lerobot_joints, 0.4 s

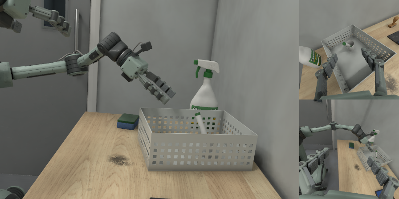R joints 87 58 -23 99 -53 90 -12, 443 -196 351, 26 87 -42, 96 -28 2, 116. L joints 99 26 -74 86 -122 70 47, 753 19 173, 79 -23 -57, -28 -96 0, 80. Torso joints 230. Camera 684 -923 393, 2 97 -24, 100 0 8
{"right_j1.pos": 87.1, "right_j2.pos": 58.4, "right_j3.pos": -23.2, "right_j4.pos": 99.3, "right_j5.pos": -52.9, "right_j6.pos": 89.9, "right_j7.pos": -11.7, "right_grip.pos": 100, "left_j1.pos": 98.9, "left_j2.pos": 25.7, "left_j3.pos": -74.2, "left_j4.pos": 86.2, "left_j5.pos": -122.2, "left_j6.pos": 70.3, "left_j7.pos": 46.7, "left_grip.pos": 69, "t1.pos": 229.8}

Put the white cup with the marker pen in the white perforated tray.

{"done": true}
